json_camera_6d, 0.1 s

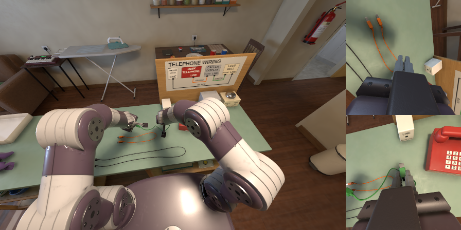R -54 31 762, -8 9 99, 99 -11 9, 14. L -252 59 739, -16 17 97, 35 -91 21, 7. Base. Camera 775, 0 -64 -76
{"right": {"position": [-0.054, 0.031, 0.762], "rotation": [-0.116, -0.990, 0.083, 0.990, -0.108, 0.089], "gripper": 0.014}, "left": {"position": [-0.252, 0.059, 0.739], "rotation": [-0.923, -0.374, -0.087, 0.349, -0.912, 0.214], "gripper": 0.007}, "base": [0.000, 0.000, 0.000]}

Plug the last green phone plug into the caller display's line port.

{"right": {"position": [-0.054, 0.031, 0.762], "rotation": [-0.116, -0.990, 0.083, 0.990, -0.108, 0.089], "gripper": 0.000}, "left": {"position": [-0.252, 0.059, 0.740], "rotation": [-0.924, -0.374, -0.086, 0.349, -0.912, 0.214], "gripper": 0.000}, "base": [0.000, -0.054, 0.000]}
